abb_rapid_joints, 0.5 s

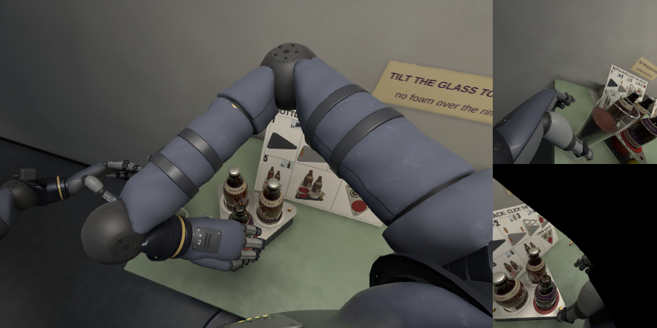R joints 88 -4 -103 115 107 -115 -109, 287 -47 1146, 33 -20 -92, -50 -86 1, 90, tips 16 -6 124, 21 99 125, 4 100 125, -13 100 122, -27 96 106. L joints 44 45 -63 66 141 -58 -27, 528 169 1042, -45 -77 -45, -87 50 0, 95, tips 15 8 124, 21 -101 126, 4 -102 126, -12 -101 122, -27 -100 105. Torso joints 898. Base. Head -19 54. Camera 119 -23 1599, 55 -19 -81, -32 -95 0
T_ROB_R: MoveAbsJ [87.7,-3.7,-103.3,115.1,106.7,-115.0,-109.1], vmax, fine, tool0;
T_ROB_R: g_MoveTo 90.2;
T_ROB_R: Set_thumb [15.6,-5.9,123.9];
T_ROB_R: Set_index [21.2,99.1,125.5];
T_ROB_R: Set_middle [4.2,99.7,125.4];
T_ROB_R: Set_ring [-13.0,99.7,121.6];
T_ROB_R: Set_little [-27.2,96.0,106.5];
T_ROB_L: MoveAbsJ [43.9,45.3,-62.8,65.9,141.1,-58.2,-27.3], vmax, fine, tool0;
T_ROB_L: g_MoveTo 94.8;
T_ROB_L: Set_thumb [14.8,8.2,124.2];
T_ROB_L: Set_index [20.7,-101.4,125.6];
T_ROB_L: Set_middle [3.9,-101.7,125.6];
T_ROB_L: Set_ring [-12.2,-101.5,121.9];
T_ROB_L: Set_little [-27.4,-100.2,104.5];
Set_torso [897.9];
Set_base [0.0,0.0,0.0];
Set_head [-18.6,54.4];

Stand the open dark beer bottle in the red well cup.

T_ROB_R: MoveAbsJ [87.6,-3.6,-103.5,115.0,106.5,-115.0,-109.4], vmax, fine, tool0;
T_ROB_R: g_MoveTo 90.6;
T_ROB_R: Set_thumb [15.5,-5.9,123.9];
T_ROB_R: Set_index [21.3,99.1,125.5];
T_ROB_R: Set_middle [4.3,99.7,125.4];
T_ROB_R: Set_ring [-12.9,99.9,121.6];
T_ROB_R: Set_little [-28.1,99.2,104.4];
T_ROB_L: MoveAbsJ [44.0,44.8,-62.7,65.2,141.0,-58.5,-27.4], vmax, fine, tool0;
T_ROB_L: g_MoveTo 94.7;
T_ROB_L: Set_thumb [15.0,7.6,124.8];
T_ROB_L: Set_index [20.6,-101.9,125.4];
T_ROB_L: Set_middle [3.9,-101.9,125.6];
T_ROB_L: Set_ring [-12.2,-101.7,121.9];
T_ROB_L: Set_little [-27.6,-101.6,104.2];
